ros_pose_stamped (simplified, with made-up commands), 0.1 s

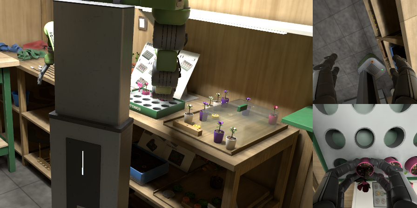R 560 -59 890, 11 -4 -99, 35 94 0, 20, tips 19 -18 145, 18 18 146, -18 18 145, -18 -18 146. L 332 461 947, 0 0 -100, 64 -77 0, 126, tips 18 74 147, 18 -74 147, -18 -74 147, -18 74 147. Base. Camera -1144 -560 1473, 90 29 -33, 33 -94 8
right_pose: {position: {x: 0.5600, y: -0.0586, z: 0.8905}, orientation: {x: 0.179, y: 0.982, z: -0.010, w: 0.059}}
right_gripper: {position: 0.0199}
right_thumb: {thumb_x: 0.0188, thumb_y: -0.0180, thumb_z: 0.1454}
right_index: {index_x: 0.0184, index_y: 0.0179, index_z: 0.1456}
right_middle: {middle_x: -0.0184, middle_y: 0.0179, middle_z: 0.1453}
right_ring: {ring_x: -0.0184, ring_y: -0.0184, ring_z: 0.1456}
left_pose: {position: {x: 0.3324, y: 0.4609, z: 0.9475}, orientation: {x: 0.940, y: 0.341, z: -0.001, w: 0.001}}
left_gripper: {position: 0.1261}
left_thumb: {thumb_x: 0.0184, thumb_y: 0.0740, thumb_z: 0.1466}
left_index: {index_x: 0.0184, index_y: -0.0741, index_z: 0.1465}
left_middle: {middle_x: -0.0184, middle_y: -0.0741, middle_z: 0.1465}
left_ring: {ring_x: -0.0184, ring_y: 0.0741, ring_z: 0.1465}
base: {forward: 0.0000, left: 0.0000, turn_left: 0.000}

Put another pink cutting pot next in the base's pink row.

right_pose: {position: {x: 0.5602, y: -0.0588, z: 0.8904}, orientation: {x: 0.179, y: 0.982, z: -0.011, w: 0.060}}
right_gripper: {position: 0.0052}
right_thumb: {thumb_x: 0.0183, thumb_y: -0.0165, thumb_z: 0.1444}
right_index: {index_x: 0.0189, index_y: 0.0144, index_z: 0.1446}
right_middle: {middle_x: -0.0179, middle_y: 0.0144, middle_z: 0.1443}
right_ring: {ring_x: -0.0179, ring_y: -0.0149, ring_z: 0.1446}
left_pose: {position: {x: 0.3323, y: 0.4608, z: 0.9477}, orientation: {x: 0.940, y: 0.341, z: -0.001, w: 0.000}}
base: {forward: 0.0001, left: -0.0002, turn_left: 0.000}
